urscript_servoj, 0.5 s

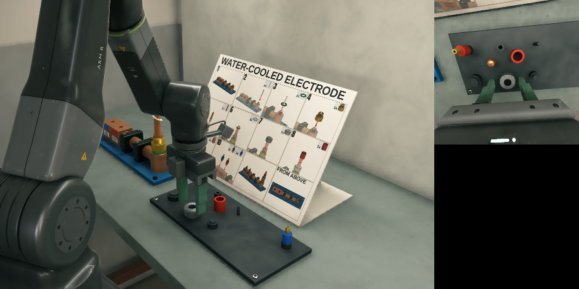R joints -22 36 112 0 31 31, 421 72 40, 1 0 -100, -17 -99 0, 52. Torso joints 489. Base. Camera -155 -508 555, 68 60 -42, 66 -75 0
servoj([-0.3755, 0.6274, 1.9586, -0.0038, 0.5477, 0.5467])
rq_move(134)
set_torso([0.489])
set_base([0.000, 0.000, 0.0000])

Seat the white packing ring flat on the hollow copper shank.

servoj([-0.4092, 0.5258, 1.7092, 0.0851, 1.0246, 0.4981])
rq_move(157)
set_base([0.000, 0.000, 0.0001])
